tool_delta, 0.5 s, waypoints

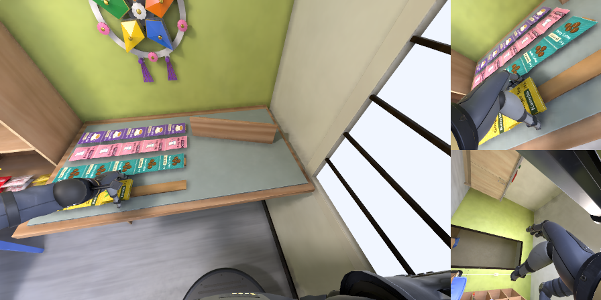R -194 630 -163, -100 0 -5, 4 -33 -94, 96, tips 15 -12 123, 21 106 124, 4 106 125, -13 107 122, -28 104 102. L -399 581 310, 3 100 2, 17 1 -99, 96, tips 15 10 124, 21 -105 124, 4 -104 125, -13 -103 122, -28 -99 105. Base. Head -7 48. Camera 604, 0 74 67, 100 0 0

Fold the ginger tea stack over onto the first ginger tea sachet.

R499500500500500500500t500500500i500500500m500500500r500500500l500500500 L500500500500500499476t500481502i500514502m500511500r500512500l500507503 B500500501
